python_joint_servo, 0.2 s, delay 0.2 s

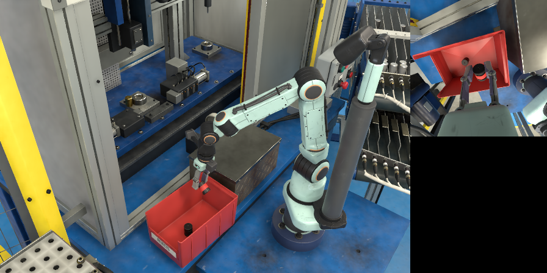R joints -30 7 -30 121 6 46 -135, 316 -22 174, 11 -13 -99, -76 -65 0, 25. Camera 391 811 1017, -8 -77 -63, -99 10 0
arm.servo_j([-0.521, 0.120, -0.520, 2.114, 0.103, 0.810, -2.351])
arm.gripper.move(0.025)

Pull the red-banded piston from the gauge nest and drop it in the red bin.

arm.servo_j([-0.464, 0.344, -0.475, 2.234, -0.050, 0.513, -2.234])
arm.gripper.move(0.016)
